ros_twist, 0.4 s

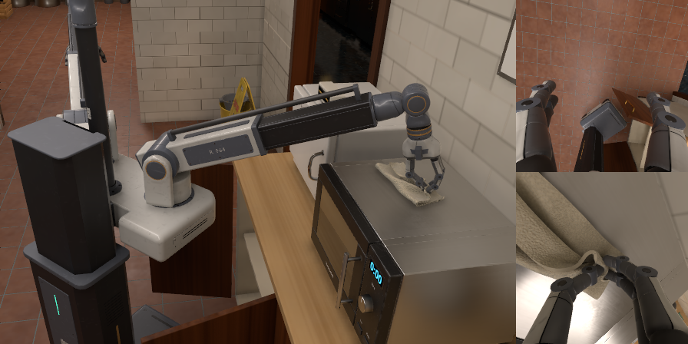R 317 -835 1223, 11 -27 -96, 12 -95 29, 0, tips 0 -4 145, 12 9 146, -12 10 146. L 439 634 1224, 13 15 -98, 76 -65 0, 126, tips 0 74 145, 12 -73 147, -12 -73 146. Camera -868 -1055 1896, 73 46 -50, 55 -83 4

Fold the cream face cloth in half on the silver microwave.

right_twist: {linear: {x: 0.001, y: -0.001, z: -0.003}, angular: {x: 0.00, y: 0.00, z: -0.02}}
right_gripper: {position: 0.000}
right_thumb: {thumb_x: 0.000, thumb_y: -0.036, thumb_z: 0.025}
right_index: {index_x: 0.000, index_y: 0.029, index_z: 0.014}
right_middle: {middle_x: 0.000, middle_y: 0.028, middle_z: 0.016}
left_twist: {linear: {x: 0.000, y: 0.000, z: 0.000}, angular: {x: 0.00, y: 0.00, z: 0.00}}
left_gripper: {position: 0.126}
left_thumb: {thumb_x: 0.000, thumb_y: 0.000, thumb_z: 0.000}
left_index: {index_x: 0.000, index_y: 0.000, index_z: 0.000}
left_middle: {middle_x: 0.000, middle_y: 0.000, middle_z: 0.000}
